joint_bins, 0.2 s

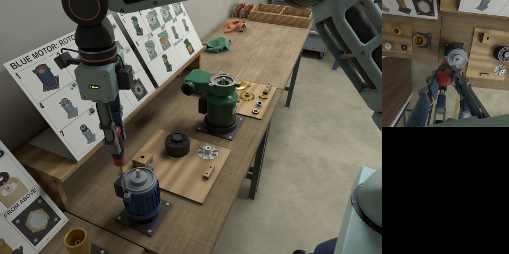R joints 8 41 50 72 -30 80 -168, 565 203 315, 0 0 -100, 47 -88 0, 31. Torso joints 380. Camera 167 527 719, 43 -67 -61, -84 -54 -1

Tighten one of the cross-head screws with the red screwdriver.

124 125 118 130 134 123 169 1 128
